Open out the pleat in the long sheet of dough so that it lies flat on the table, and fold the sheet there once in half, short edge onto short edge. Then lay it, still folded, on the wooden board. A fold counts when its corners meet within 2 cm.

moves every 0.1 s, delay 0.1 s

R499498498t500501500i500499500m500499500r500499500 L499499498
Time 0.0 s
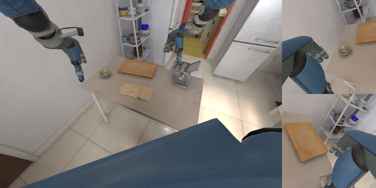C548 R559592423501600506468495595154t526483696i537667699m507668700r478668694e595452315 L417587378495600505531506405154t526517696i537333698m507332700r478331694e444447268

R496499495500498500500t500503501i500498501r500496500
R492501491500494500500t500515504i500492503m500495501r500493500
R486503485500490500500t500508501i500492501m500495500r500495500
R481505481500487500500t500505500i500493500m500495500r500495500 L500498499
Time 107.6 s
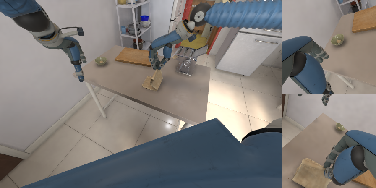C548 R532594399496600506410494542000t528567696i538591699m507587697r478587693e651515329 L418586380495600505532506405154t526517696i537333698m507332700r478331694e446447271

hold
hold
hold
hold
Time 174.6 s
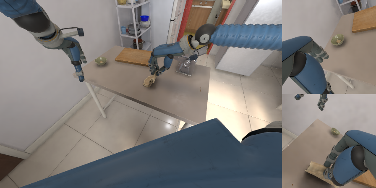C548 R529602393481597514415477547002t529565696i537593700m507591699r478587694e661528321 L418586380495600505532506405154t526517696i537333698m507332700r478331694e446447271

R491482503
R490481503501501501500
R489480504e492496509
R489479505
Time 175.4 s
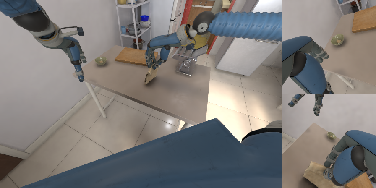C548 R523590397480597515416475548002t529565696i537593700m507591699r478587694e657523325 L418586380495600505532506405154t526517696i537333698m507332700r478331694e446447271

R484476516502506502500
R484477519502507502500
R485481522502508502500
R487485525502510501500
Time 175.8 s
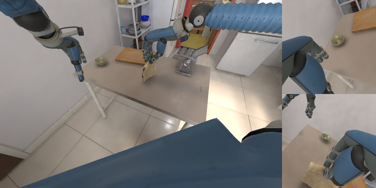C548 R518584403480596517420474554002t528565696i537593700m507591699r478587694e653519329 L418586380495600505532506405154t526517696i537333698m507332700r478331694e446447271

R491489528502512501500e483493516
R494492531502513502500
R497493534503514502500
R499494537503516502500
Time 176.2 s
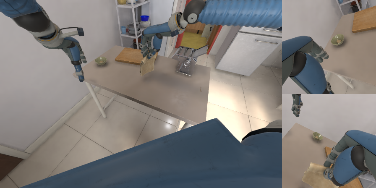C548 R515581412481596520427473563002t528565696i537593700m507591699r478587694e648516333 L418586380495600505532506405154t526517696i537333698m507332700r478331694e446447271

R499495538503517502500
R499495540503519502500
R498495541504519502500
R497496542504519501500
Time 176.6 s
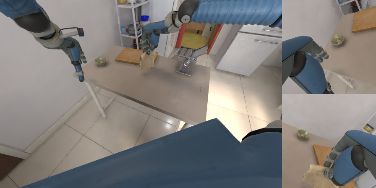C548 R515581425484596525441471575001t527565696i537593700m507591699r478587694e643514337 L418586380495600505532506405154t526517696i537333698m507332700r478331694e446447271

R494497541504519501500e469499523
R492498540504518501500
R489498539504518501500
R488498539504517500500t503520493
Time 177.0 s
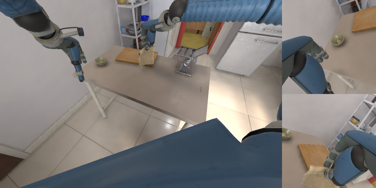C548 R514580438488595530458468585001t526565696i537593700m507592699r478587694e634512343 L418586380495600505532506405154t526517696i537333698m507332700r478331694e446447270

R487497540504517500500
R487498539504517500500
R487498539504517500500m500492497e453502524
R486497538505517500500e452503523
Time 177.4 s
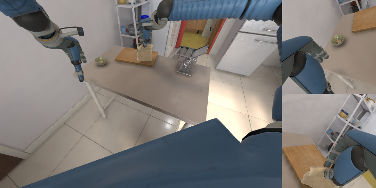C548 R510580451494594533474466591001t526565696i538592700m507592700r478587694e622510350 L418586380495600505532506405154t526517696i537333698m507332700r478331694e447447270

R485498537505516500500e450505522
R485498536505515500500e449504521
R486497536504514500500r500499500e449505519
R488497535504514500500e450506517
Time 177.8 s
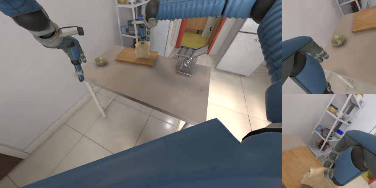C548 R506580463500593536491464593001t525565696i537592700m507592700r478587694e608509356 L418585380495600505532506405154t526517696i537333698m507332700r478331694e447446270

R489497534504513500500e451508515
R490498532504513500500i499484495e452509513
R492498530504512500500e453510512
R493498529504511500500m501491496e455511510
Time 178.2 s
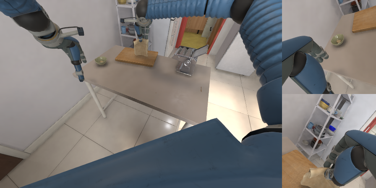C548 R502580474505593537504462593001t525564696i538591700m507592700r478586694e593510361 L418586380495600505532506405154t526517696i537333698m507332700r478331694e447446270

R496499528504510499500t505521492i499484494e459513509
R500501528504509499500m501491496
R504502527504508499500
R506503527504507499500
